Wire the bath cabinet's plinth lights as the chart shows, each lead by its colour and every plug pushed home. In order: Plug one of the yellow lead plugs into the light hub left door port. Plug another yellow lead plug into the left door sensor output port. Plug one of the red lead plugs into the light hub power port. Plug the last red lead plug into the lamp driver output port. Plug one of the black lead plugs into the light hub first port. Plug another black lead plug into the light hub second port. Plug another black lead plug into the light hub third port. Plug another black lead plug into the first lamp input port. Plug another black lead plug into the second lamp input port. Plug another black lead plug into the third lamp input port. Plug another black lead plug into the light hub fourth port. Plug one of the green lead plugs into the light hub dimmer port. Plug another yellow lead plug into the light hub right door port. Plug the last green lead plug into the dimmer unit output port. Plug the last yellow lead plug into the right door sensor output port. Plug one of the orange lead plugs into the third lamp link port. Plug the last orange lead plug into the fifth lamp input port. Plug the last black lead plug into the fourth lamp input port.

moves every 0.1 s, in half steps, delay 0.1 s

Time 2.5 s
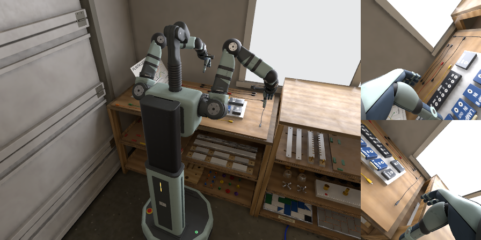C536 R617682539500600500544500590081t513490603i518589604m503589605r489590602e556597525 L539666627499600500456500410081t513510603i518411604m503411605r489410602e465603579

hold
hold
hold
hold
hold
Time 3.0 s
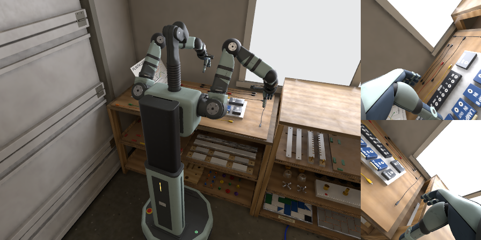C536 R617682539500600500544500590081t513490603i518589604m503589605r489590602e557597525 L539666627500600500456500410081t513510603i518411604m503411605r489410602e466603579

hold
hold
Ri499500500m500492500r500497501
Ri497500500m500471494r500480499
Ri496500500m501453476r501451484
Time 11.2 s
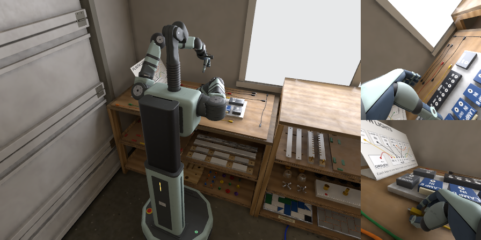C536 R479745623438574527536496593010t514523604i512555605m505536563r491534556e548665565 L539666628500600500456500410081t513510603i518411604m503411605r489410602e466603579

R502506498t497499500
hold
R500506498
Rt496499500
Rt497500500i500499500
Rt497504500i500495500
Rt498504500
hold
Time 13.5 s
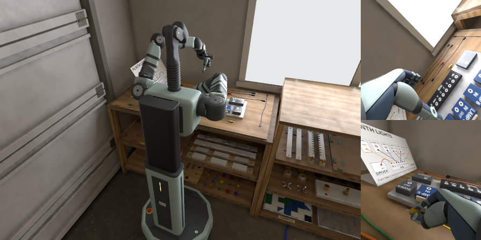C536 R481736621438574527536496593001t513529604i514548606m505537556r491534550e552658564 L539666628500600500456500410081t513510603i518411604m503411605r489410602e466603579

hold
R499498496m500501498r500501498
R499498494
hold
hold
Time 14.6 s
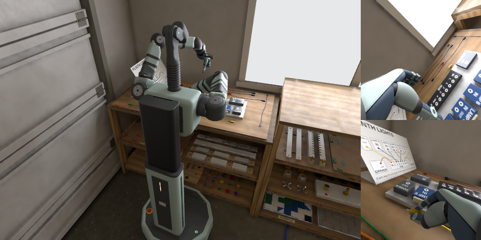C536 R484733621444579525534495594002t514528604i514547606m505538553r491535547e553654564 L539666628500600500456500410081t513510603i518411604m503411605r489410602e466603579

R538458501494494470500
R538460501496494468500t504520492i503482492r500501499
R541466503496494468500
R541474505496494468500
R543482507496494468500
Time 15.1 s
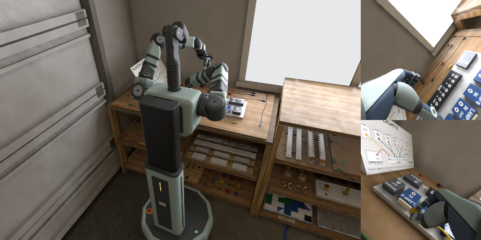C536 R495723621466592519527490596001t516529604i513547606m505538553r491536547e552640561 L539666628500600500456500410081t513510603i518411604m503411605r489410602e466603579

R545488508496494468500t500519493
R549490508496494468500
R551492506496494470500
R549492508496494470500e494490497
R550494512496494468500
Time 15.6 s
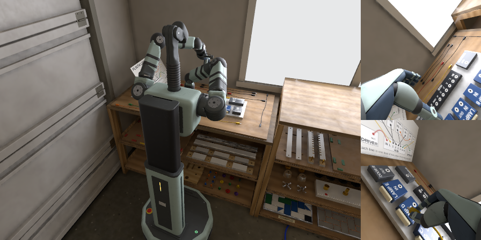C536 R508720623493599514519488597001t518529604i513547606m505538553r491536546e548633559 L539666628500600500456500410081t513510603i518411604m503411605r489410602e466603579

R550494516494494469500
R550496516496494468500t498519492
R550500516496494468500
R553500519496494468500t498521491i504479490
R555496521496494470500t499518492i504481491e497514506
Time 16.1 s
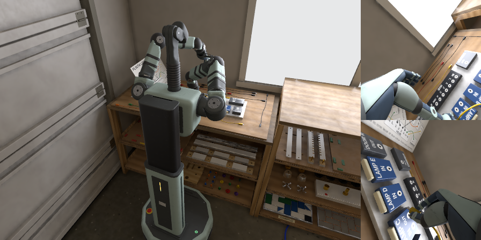C536 R523720627521597509509488599001t517529604i513548606m505538553r491536546e544631559 L539666628500600500456500410081t513510603i518411604m503411605r489410602e466603578

R555498521496494470500t499518493e505522509
R557500519496494470500
R557500521496494468500e501526510
R558500525496494468500e505532509
R562506528496494470500t499521491i504479490e509542511
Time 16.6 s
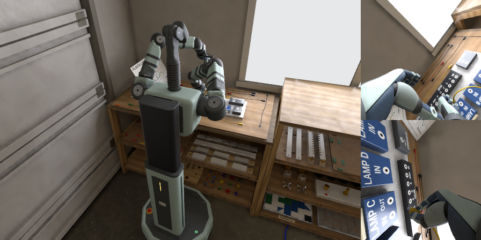C536 R539719633547588507501491600001t516529604i513547605m505538553r491536546e544635561 L539666628500600500456500410081t513510603i518411604m503411605r489410602e466602579

R562514530496494470500t499525489i505475488e507546511
R563524532498494472500t499523490i505477489m500500499e506556513
R554530531499496474500t499524489i505475487
R543526525497496480500t500527487i506472484e495552511
R531516518498496486500t500524489i505475487
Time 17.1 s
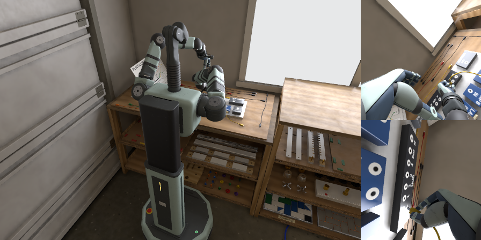C536 R556724642568573507494496600001t516529604i513548606m505538553r491536546e545648564 L539667628500600500456500410081t513510603i518411604m503411605r489410602e465603578

R517508508t500523490i505476488
Rt499518493i504481491
hold
R500498498
hold
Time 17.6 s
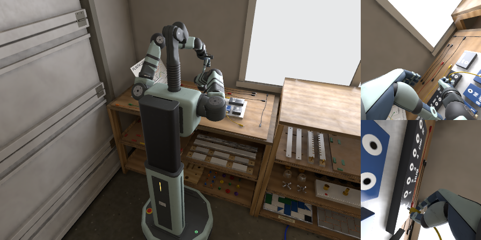C536 R560727645572569508492497600001t516529604i513548606m505538552r491536546e545652565 L539666628500600500456500410081t513510603i518411604m503411605r489410602e465603578

hold
hold
R500498498499500496500e504514501
R500498498497500494500
R502504498493500493500
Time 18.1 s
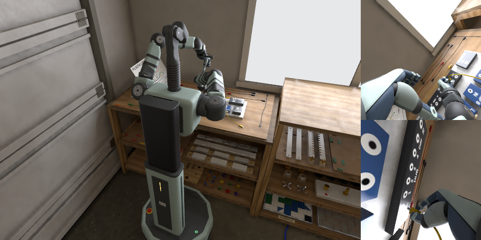C536 R560726645573568507492498600001t516529604i513548606m505538552r491536546e545653565 L539666628500600500456500410081t513510603i518411604m503411605r489410602e465603578

R500506500491500493500e486526502
R498508500493500491500
R498508498493500491500
R498510498e492528501
R502512498
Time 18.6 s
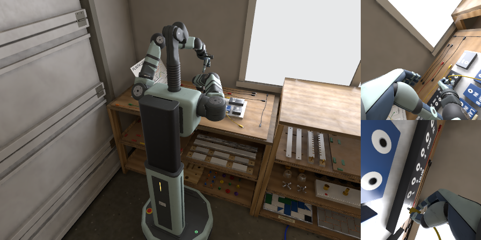C536 R560729646578562503492506600001t516529604i513548606m505538552r491536546e541658565 L539666628500600500456500410081t513510603i518411604m503411605r489410602e465603578

R503508496t498519492
R501502496500500500500
hold
hold
R499500496t501520492i504478490
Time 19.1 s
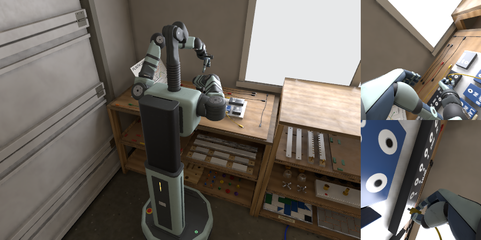C536 R560730646578562502492506600001t513529604i513548606m505538552r491536546e542660565 L539666628500600500456500410081t513510603i518411604m503411605r489410602e465603578

R499500494t502524489i505474487
R499502494t503527487i506471484
Rt504530484i507468480
R501504496t504533481i508465477
R501506496t505536478i509462473
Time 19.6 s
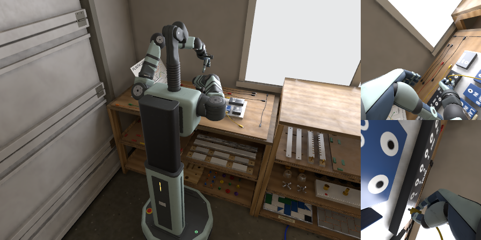C536 R560730645578562503492506600000t514530604i513548606m505538552r491536546e542660565 L539666628500600500456500410081t513510603i518411604m503411605r489410602e465603578

R501506496
hold
hold
hold
R501502494
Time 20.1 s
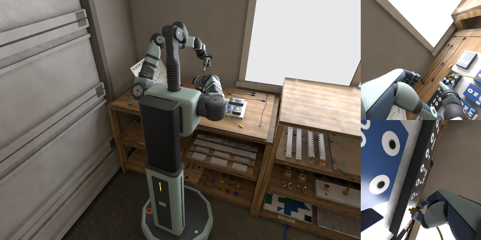C536 R560731645578562503492505600000t514531604i513548606m505538552r491536546e542661565 L539666628500600500456500410081t513510603i518411604m503411605r489410602e466603578

hold
R501502494
hold
R501504494
R501506494
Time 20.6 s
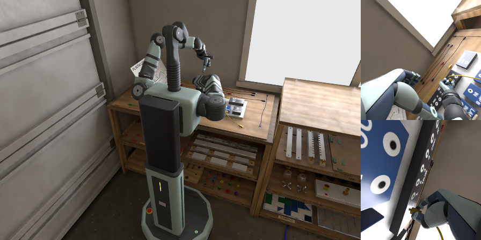C536 R560731645578562503492505600000t514531603i513548606m505538552r491536546e542661565 L539666628500600500456500410081t513510603i518411604m503411605r489410602e466603578

R501508494
hold
hold
R501508496
R502508498
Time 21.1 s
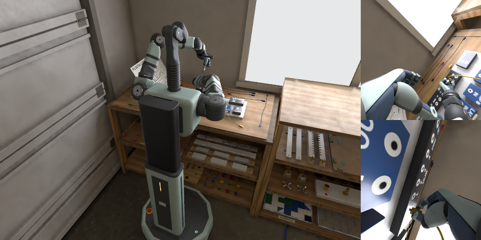C536 R560731645578562503492505600000t514531603i513548606m505538552r491536546e542661565 L539666628500600500456500410081t513510603i518411604m503411605r489410602e466603578

R502510498
R501510496
R501510496
R501512496e506514499
R501512496
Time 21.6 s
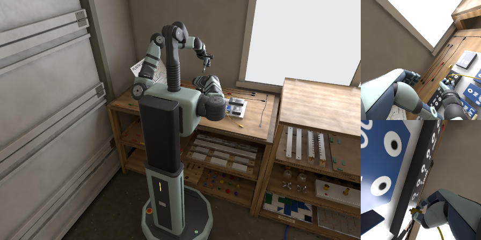C536 R560731645578562503492505600000t512531603i513548606m505538552r491536546e541662565 L539666628500600500456500410081t513510603i518411604m503411605r489410602e466603579

R503514496t508534479
hold
hold
hold
R503514494500500502500
R503514492502500502500
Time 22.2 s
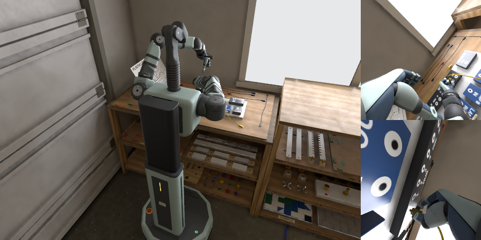C536 R560731646578562503492505600000t512531603i513548606m505538552r491536546e542663565 L538666627500600500456500410081t513510603i518411604m503411605r489410602e466603579

R503514492504500501500
R503514492504500501500
R503514490504500501500
R503514490504500501500
R503510492502500502500
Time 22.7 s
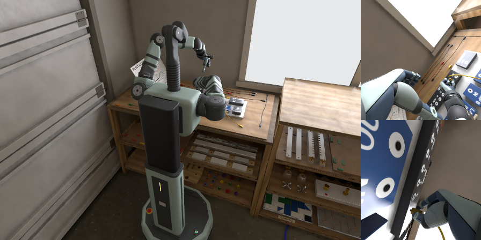C536 R560732645578562506492500600000t513531603i513549606m505538552r491536546e544662565 L539666628500600500456500410081t513510603i518411604m503411605r489410602e466603579

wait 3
R501510494
hold
R501512494
hold
hold
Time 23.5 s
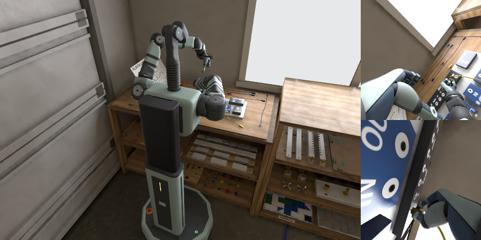C536 R560732645578562507492498600000t514532603i513549606m505538552r491536546e545662565 L539666628500600500456500410081t513510603i518411604m503411605r489410602e466603579

R501508496
R501506496t508533480i510461473
R502502498
R502500500
R502498500e504506499
R502496500
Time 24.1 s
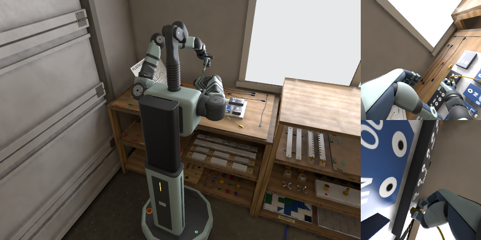C536 R560732645578562507492499600000t515531603i513548606m505538552r491536546e545662565 L539666628500600500456500410081t513510603i518411604m503411605r489410602e466603579

hold
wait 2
Rt502519492i504478490
Rt499500500i500499500
Rt500499500i500501500
R502498498
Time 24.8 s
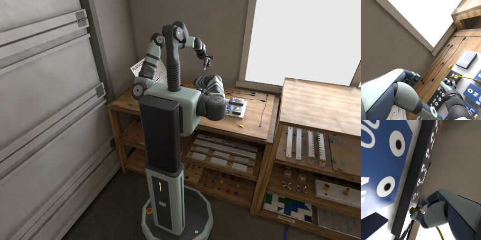C536 R560732645578563507492499600002t516529604i513549606m505538552r491536546e545662565 L539666628500600500456500410081t513510603i518411604m503411605r489410602e466603579

Rt501501499i500501499
Rt501500499
Rt500496500i499505500m500500501
Rt498492500i499509499m500500502r500499504
Rt497491501i499507500m500499506r500499505
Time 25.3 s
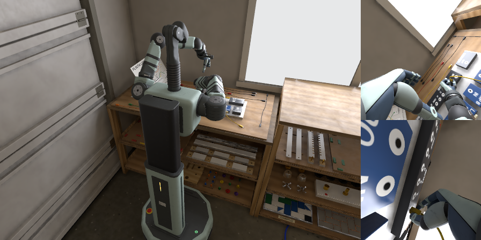C536 R561732645578563507492499600007t516526604i513553606m505538553r491536546e545662565 L539666628500600500456500410081t513510603i518411604m503411605r489410602e466603579

Rt497495501i500504500m500498505r500500505
Rt498499500m500499506r500499504
Rt499501500m500501503r500499504
Ri500499500m500501503
Rm500500502r500499502
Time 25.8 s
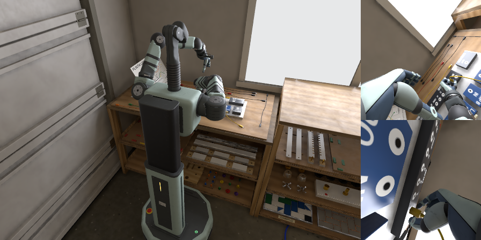C536 R561732645578563507492499600015t513520604i513559605m505537560r491535554e545662565 L539666628500600500456500410081t513510603i518411604m503411605r489410602e465603579

Rm500500502
hold
R494494499
R482486500
R472478500
R467470496
R472464487500500502500
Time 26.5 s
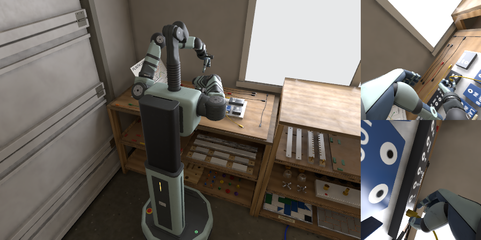C536 R557729646578563507492499600014t513521604i513558605m506537562r491534555e543661565 L539666628500600500456500410081t513510603i518411604m503411605r489410602e465603579

R481460480501500504500
R491458473501502506500
R494458469499502506500
R495456464499502506500
R497454460499502508500
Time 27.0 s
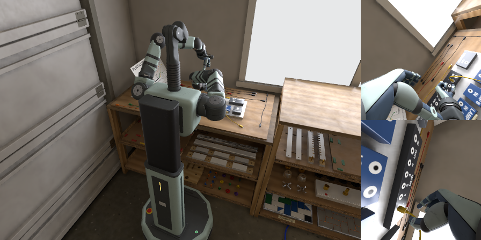C536 R553719641575565506493499600014t513521604i513558605m506537562r491534555e546651564 L539666628500600500456500410081t513510603i518411604m503411605r489410602e465603579

R498458456499502508500e537466487
R504460451501502506500
R508466453501502504500e524458483
R509472461501502504500e510454485
R507482475
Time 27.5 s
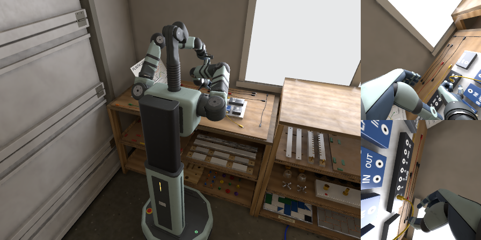C536 R553709630571570506494498600014t513521604i513558605m506537562r491534555e554639560 L539666628500600500456500410081t513510603i518411604m503411605r489410602e465603578

R502492488
R501498496498500500500
hold
hold
R510494487500502502500e505484491
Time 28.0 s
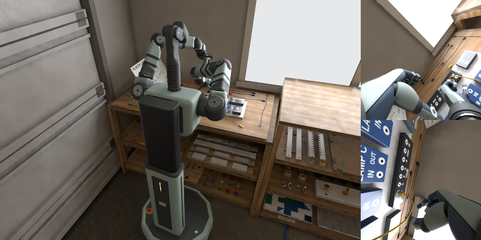C536 R554707626571571505495498600014t513521604i513558605m506537562r491534555e555635559 L539666628500600500456500410081t513510603i518411604m503411605r489410602e466603579

R525490473501502506500e516466482 L499498496
R539486461501502510500e532452470
R550482453500502512500
R557478444500504514500
R559476438500504514500
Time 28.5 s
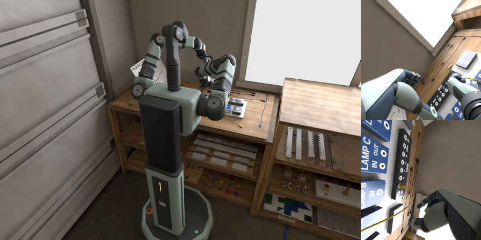C536 R561704619566575504496498600014t513521604i513558605m506537562r491534555e562626553 L539666628500600500456500410081t513510603i518411604m503411605r489410602e466602579

R556472436500504514500
R556468434498504516500
R552468437498502516500
R553468439500502514500
R553468441500504514500
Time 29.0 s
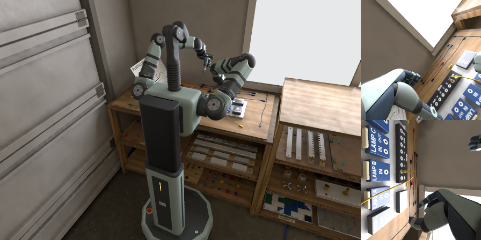C536 R576697603555584502500498600014t513521604i513558605m506537562r491534555e583619533 L539666628500600500456500410081t513510603i518411604m503411605r489410602e466603579

R553468441498504514500
R551470439498504514500
R548470437500504516500
R546466438500504516500e544530402
R546464436500504516500
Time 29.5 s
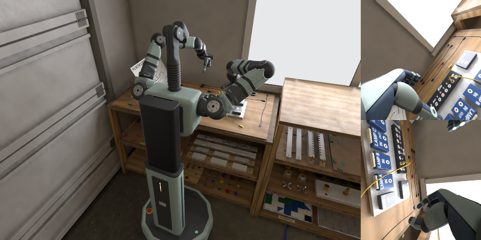C536 R590690586543590501503498600014t513521604i513558605m506537562r491534555e597620507 L539666628500600500456500410081t513510603i518411604m503411605r489410602e466603579

R546462436498504516500
R546460436498504514500e524546416
R546456436500504514500
R543454438500504514500
R537456443498504514500
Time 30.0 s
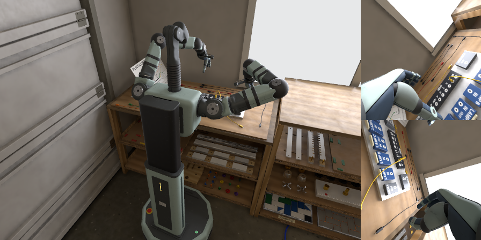C536 R603680569529596500506499600014t513521604i513558605m506537562r491534555e605632482 L539666627500600500456500410081t513510603i518411604m503411605r489410602e466603579

R535460445498504514500
R528468454499502510500
R520476465499502508500
R510484481
hold
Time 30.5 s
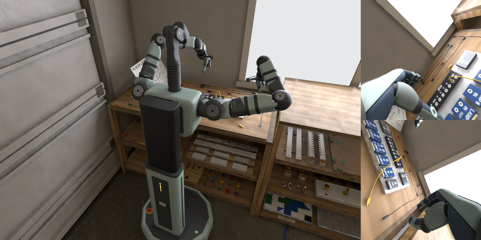C536 R611671556518598499509500600014t513521604i513558605m506537562r491534555e605639471 L539666627500600500456500410081t513510603i518411604m503411605r489410602e466603579

R496498499
hold
B500500499
R498498498 B502498492
B505495479
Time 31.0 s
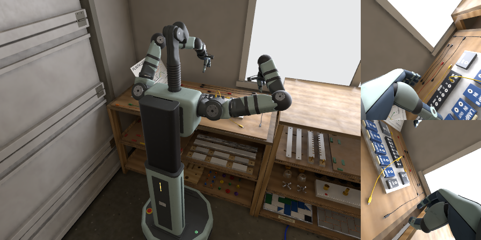C536 R612670555517599498509500600014t513521604i513558605m506537562r491534555e605639471 L539666628500600500456500410081t513510603i518411604m503411605r489410602e466603579

B508492465
B511489452
B514487441
B515485432
B516484428
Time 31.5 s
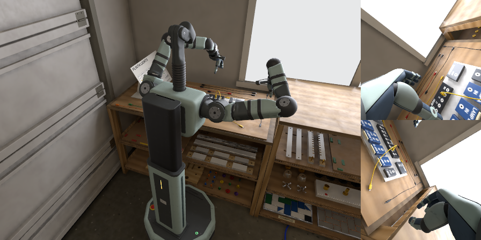C536 R627670535516599495526500597014t513521604i513558605m506537562r491534555e606639450 L568666618500600500441500419081t513510603i518411604m503411605r489410602e490603583

B516483426
B516483429
B514485435
B513487443
B510490453
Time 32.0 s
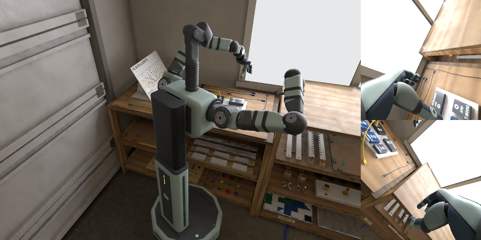C536 R642670502515599492548500588014t513521604i513558605m506537562r491534555e602639428 L604666597499600500424500435081t513510603i518411604m503411605r489410602e516603582

B507493467
B504496482
hold
hold
hold
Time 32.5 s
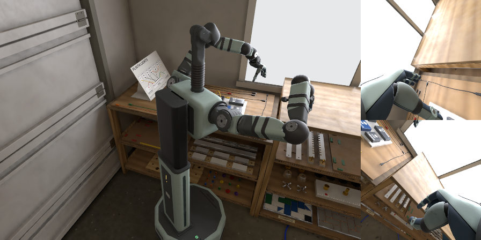C536 R645670487514599490557500582014t513521604i513558605m506537562r491534555e599638417 L618666585500600500418500443081t513510603i518411604m503411605r489410602e529603579

hold
hold
hold
Li499500500m500506500r500501500
Li498500500m500528495r500517501
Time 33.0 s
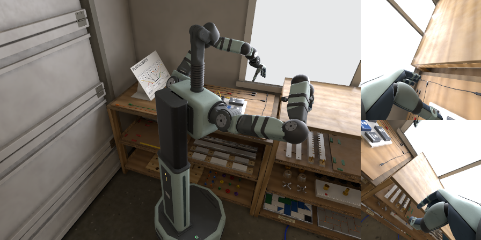C536 R646670487514599490557500582014t513521604i513558605m506537562r491534555e599639417 L618666586500600500418500443081t513510603i518411604m503411605r489410602e529603579

Li496500500m501547477r501544490
Li496500500m502544463r502553464
Lm503525466r502538456
Lr501514465
Lm500502493
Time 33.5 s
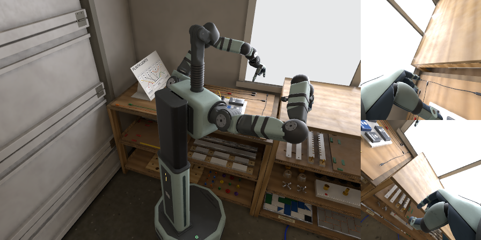C536 R645670487514599490557500582014t513521604i513558605m506537562r491534555e599639417 L618666586500600500418500443061t513510603i513412604m505462572r491465572e529603579

Lm500500495r500499494
L494500501t500499501i500502501
L486512500496500497500t500495501i500505501
L475526497491500493500t500492501i500509501
L465540494484500488500t500489501i500510500
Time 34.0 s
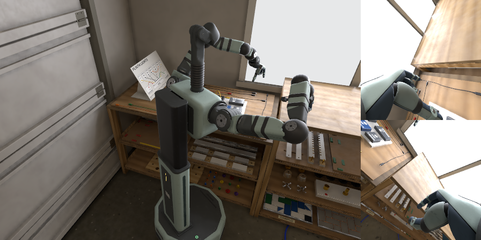C536 R645670487514599490557500582014t513521604i513558605m506537562r491534555e599639417 L617667586500600499418500443058t513510604i513415605m505463562r491466556e529603580

L459552491480500486500t500490501i500510500
L456560489478500485500i500510500
L458564487478498483500t500494499i500511500
L460568487476498483500t500492499i500511500
L462570487476500483500t500491500i500511500
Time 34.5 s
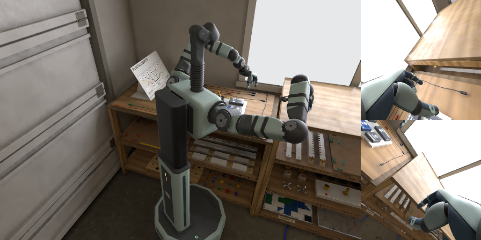C536 R645670487514599490557500582014t513521604i513558605m506537562r491534555e599639417 L607682583513597482418500443037t513496605i513431606m505463562r491466556e520607597

L460572489475500481500t500491500i500505500
L461570491475500481500t500490500i500505500
L463576491474500483500t500490500
L465578492476498483500t500493499i501512498r500500499e478588565
L465580494480498484500t500500499i500501500r500501500
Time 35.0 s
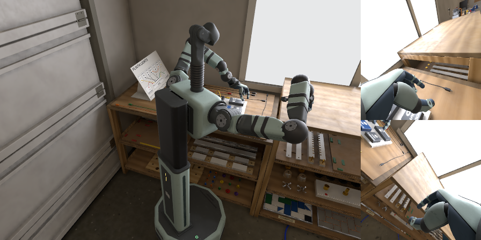C536 R645670487514599490557500582014t513521604i513558605m506537562r491534555e599639417 L599701579528587460418500442017t513482605i513442606m505463562r491466556e514621614

L467580496482500486500t499499500i499499500
L471578494485500490500t500499500
L473576493487500490500
L479572495487500490500
L481568496487500490500r500499500
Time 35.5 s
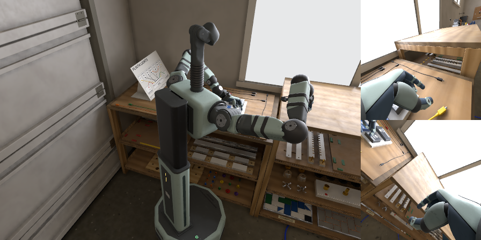C536 R645670487514599490557500582014t513521604i513558605m506537562r491534555e599639417 L591722577538576448419500442013t513479604i513443605m505463562r491467556e508645626

L484554498491500491500
L488538498493500495500
L492520497
L496506499
hold
